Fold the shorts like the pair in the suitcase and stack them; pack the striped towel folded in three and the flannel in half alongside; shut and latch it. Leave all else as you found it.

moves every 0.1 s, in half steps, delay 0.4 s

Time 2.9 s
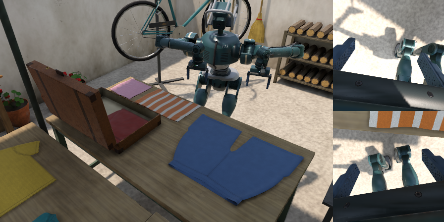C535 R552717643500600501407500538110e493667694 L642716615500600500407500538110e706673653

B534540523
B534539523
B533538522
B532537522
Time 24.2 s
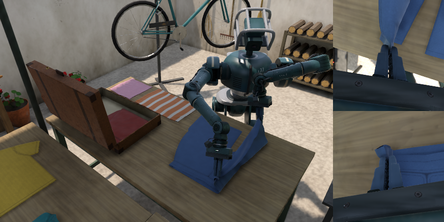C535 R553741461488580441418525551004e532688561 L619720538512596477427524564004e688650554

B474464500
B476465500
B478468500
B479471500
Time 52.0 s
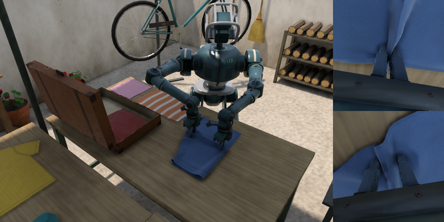C535 R535758555501600499566500575028e480686604 L571757523499600500566501575007e623697577

R499514502502500501490
R497514501502500501492
hold
hold
hold
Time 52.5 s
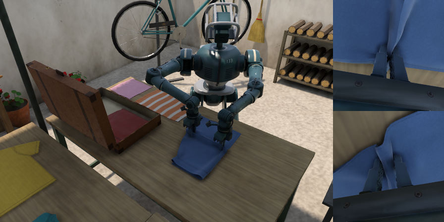C535 R535758554501600499566500575021e480686604 L571757523499600500566501575007e623697577

R498514504502498501495
R498514504502498501495
R500514504502500501500
hold
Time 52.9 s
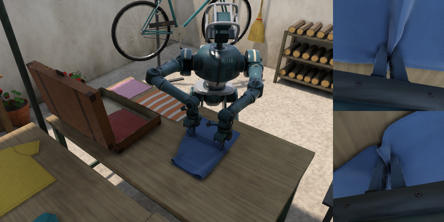C535 R535758554500600500566500575009e480686604 L571757523499600500566501575007e623697577

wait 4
R500510504e503496497 L502504501
R500500504e503484499 L502492501e501484498
R500482504e500472500 L501476498e497468501
R499462502e500460500 L501456498e497456501
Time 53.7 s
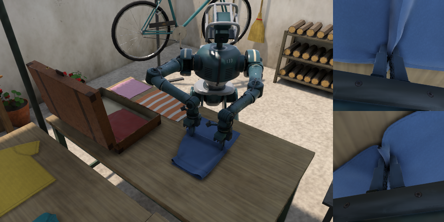C535 R535758554500600499566501575006e480686604 L571757523499600500566501575007e623697577

R499446502e499450502 L500444500e500450500
R500446500e499450502 L502446501e503450499
R500450500e499454502 L500450500e500454500
R500458500e500458500 L501458498e500458500
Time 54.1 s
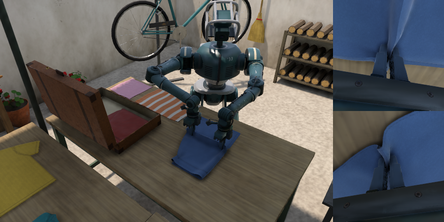C535 R535755555500600500566500576006e481683604 L571754523499600500566500576007e623693577

R500464500e500462500 L500464500e497462501
R500460500e500460500 L500460500e500460500
R500460500e500460500 L502460501e500460500
R500468500e500462500 L502466501e500462500
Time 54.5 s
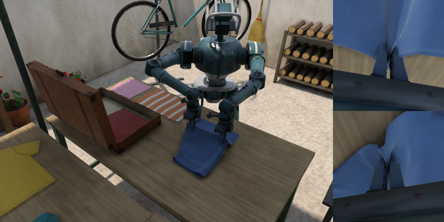C535 R535744555500600500566500575006e480673604 L571742523499600500566500576007e624683577

R500482500e501470498 L500482500e498474499
Re500488500
R498498499 L500500500
R498494499 L500496500
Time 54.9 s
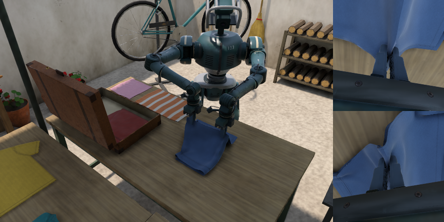C535 R535735555500600500566500576006e480664604 L571734523499600500566500575007e624674577

R500492500 L500492500
R499492502e500492500 L500490500e500492500
R499492502e499488502 L501490498e497490501
R500492500 L503492499e500490500
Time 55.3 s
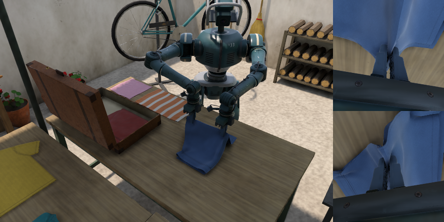C535 R535734555500600500566500575006e481661603 L571733523499600500566500575007e623671577

R500492500 L500492500
R500490500 L500490500
R499490502e499494502 L500490500e500490500
R500488500e499492502 L500490500e499486502
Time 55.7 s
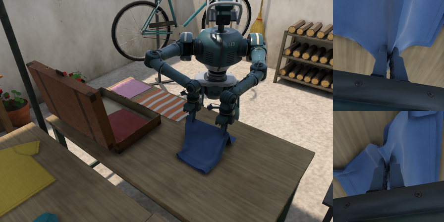C535 R535732555500600500566500575006e480659604 L571731523499600500566500576007e623669577

R500490500e500490500 L500490500
R500494500 L500492500
R500494500e500494500 L502494501e503494499
hold
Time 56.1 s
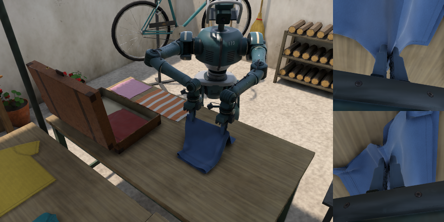C535 R535730555500600500566500576006e481657604 L571729523499600500566500576007e623668577

R499496502 L500496500
hold
hold
hold
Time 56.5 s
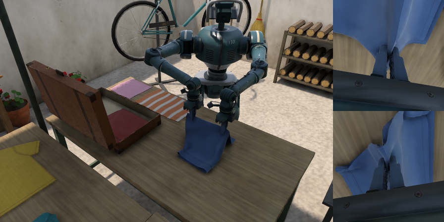C535 R535729555500600500566500576006e481656604 L571727523499600500566500575007e623666577

hold
R500486500 L502486501
R501470503499500502500 L503472503
R503462503 L505464504497500501500
R503462503497500501500 L505462504
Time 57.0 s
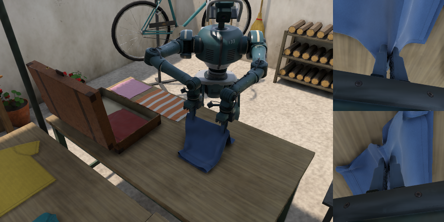C535 R535729555500600500566500576006e480655604 L571727523499600500566500576007e623666577

R503462503 L503462503
R504458506499500502500 L502458505
R504452506 L504454506499500502500
R505450504499500502500 L505450504497500503500
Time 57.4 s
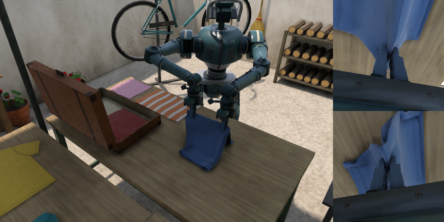C535 R535723555499600499566501576006e480653604 L571722523499600499566502575007e626663576

R504448506498500504500 L504448506
R504444506 L504446506e512468503
R506440507497500501500 L504442506497500501500e514462504
R506440507497500501500e503466508 L506440507
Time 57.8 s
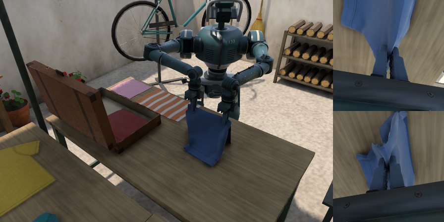C535 R536713556499600498565502576006e480649605 L572712524498600498566503575007e629659576

R506440507 L506442507499500502500
R505440504498500504500 L504442506498500504500
R504442506 L504444506
R504442506497500501500 L504444506497500501500
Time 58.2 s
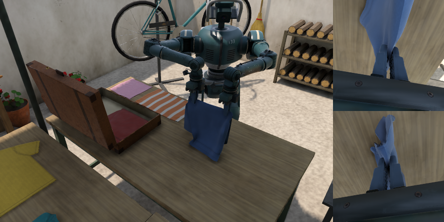C535 R537701557497600497565504576006e480644606 L573701526497600496566505575007e632652576

R504446506497500501500 L504446506
R505448504 L504448506497500501500
R505452504498500504500 L505452504
R505456504 L505456504
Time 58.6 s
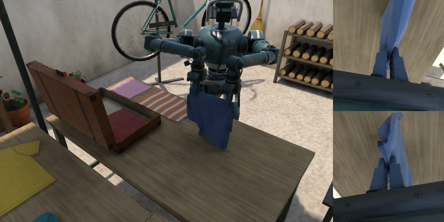C535 R538689559496600496565506576006e481637608 L574688527496600495565506575007e634646577

R502460505497500501500 L503460503499500502500
R503462503 L503464503497500501500
R503464503499502502500 L503464503497500501500
R503468503 L503468503
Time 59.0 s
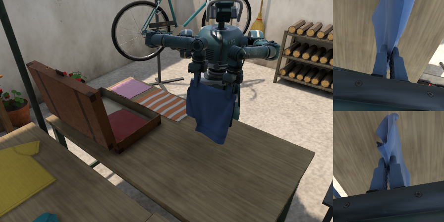C535 R539678560494600494565508575006e483632609 L575678528495600494565508575007e635641578

R501480503499500502500 L501480503
hold
R500498500
hold
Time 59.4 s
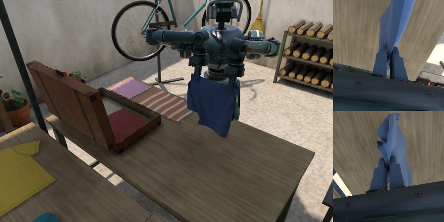C535 R539670560493600493566510575006e484629609 L575670529494600493565509575007e635637579

hold
hold
hold
hold
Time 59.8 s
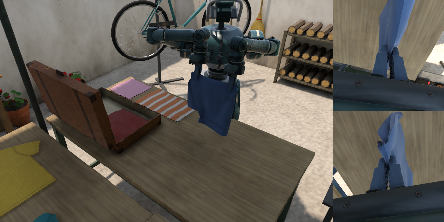C535 R539668560493599493565510575006e485628610 L575668529494600493565509575007e634636579

hold
hold
hold
hold
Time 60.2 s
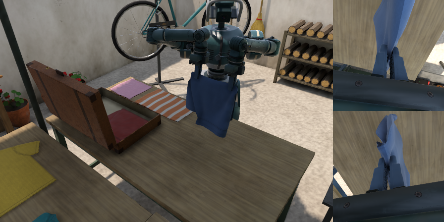C535 R539668560493599493565510575006e485628610 L575668529494600493565509575007e634636579

hold
hold
hold
hold
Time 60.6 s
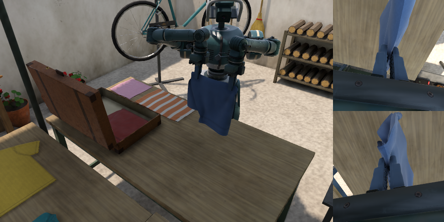C535 R539668560493599493565510575006e485628610 L575668529494600493565509575007e634636579

hold
hold
hold
hold
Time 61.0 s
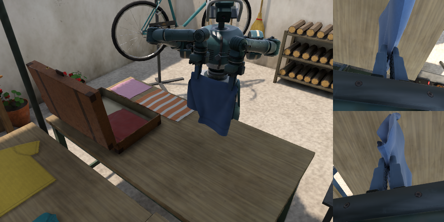C535 R539668560493599493565510575006e485628610 L575668529494600493565509575007e634636579

hold
hold
hold
hold
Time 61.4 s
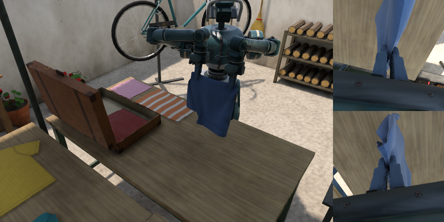C535 R539668560493599493565510575006e485628610 L575668529494600493565509575007e634636579

hold
hold
hold
hold
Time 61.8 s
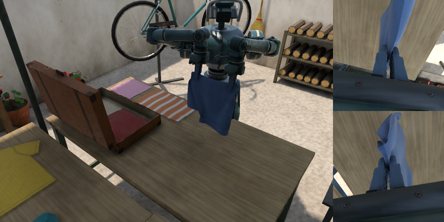C535 R539668560493599493565510575006e485628610 L575668529494600493565509575007e634636579

hold
hold
hold
hold
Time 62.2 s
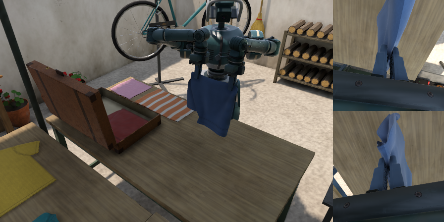C535 R539668560493599493565510575006e485628610 L575668529494600493565509575007e634636579

hold
hold
hold
hold
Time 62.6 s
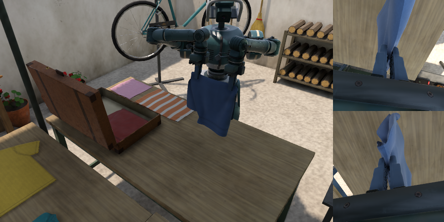C535 R539668560493599493565510575006e485628610 L575668529494600493565509575007e634636579

hold
B500499498
B498496494
B496491488
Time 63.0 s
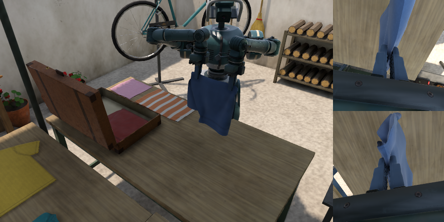C535 R539668560493599493565510575006e485628610 L575668529494600493565509575007e634636579

R497498501498500499500 B494485481
B492481475
R497500501 B491477470
B489474465
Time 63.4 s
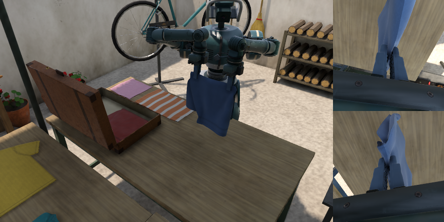C535 R537668561493599493566510574006e484628611 L573668530494600493566509574007e633636579

B487471461
B486468457
B485466454
B484464452
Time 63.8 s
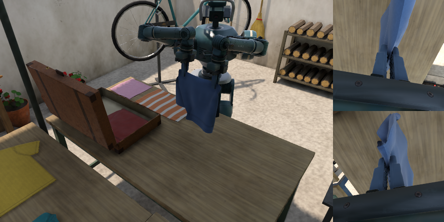C535 R521668570493599493572510569006e472628622 L554668536493600493572509569007e619636580

B484463450
B484463450
B484463450
B484464452
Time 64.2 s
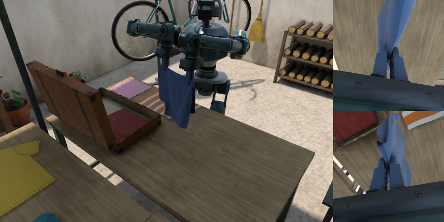C535 R495669588492599494580510559006e454628645 L523668549493600494580509559007e595636584

B484465454
B485467456
B487470459
B489473464
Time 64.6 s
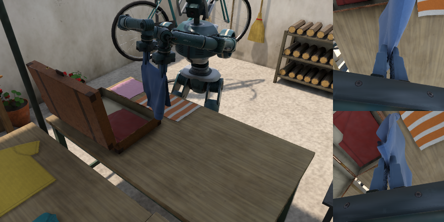C535 R468668612491599495588510546006e437628674 L490668569492600495588509546007e567636593

B490477469
B491480473
B493484479
B496489485
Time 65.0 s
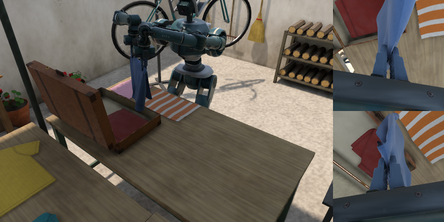C535 R449668635491599496593510535006e426628702 L465668591491600496593509535007e543636605

B498494492
B502498497
B513500500
B525500500
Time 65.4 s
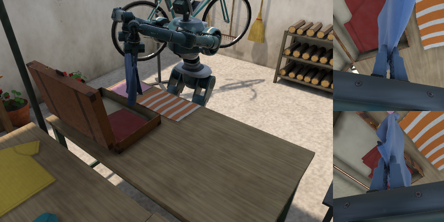C535 R439668650490599497596510528006e420628720 L452668604491600497596509528007e530636613

B531500499
B524500499
hold
hold
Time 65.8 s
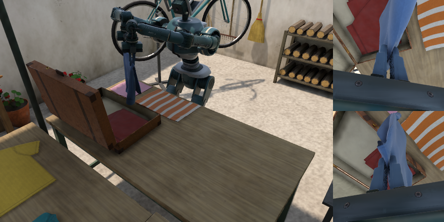C535 R437668649490599497596511527006e418628722 L449668604491600497596510527007e526636613

hold
hold
hold
hold
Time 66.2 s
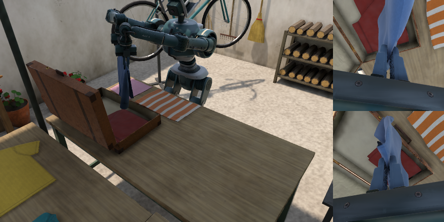C535 R430669642490599497596510527006e412628714 L443669596491600497596509527007e520636606

hold
hold
hold
hold
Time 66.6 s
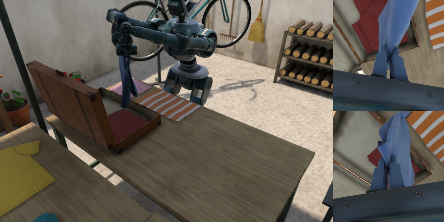C535 R431669643490599497596510527006e413628715 L444668597491600497596509527007e520636606

hold
hold
hold
hold
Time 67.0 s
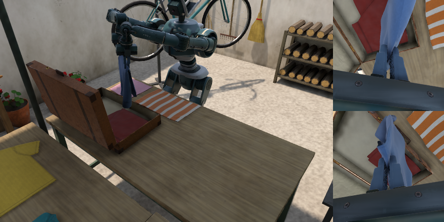C535 R431668643490599497596510527006e413628715 L444668597491600497596509527007e520636606

hold
hold
hold
hold
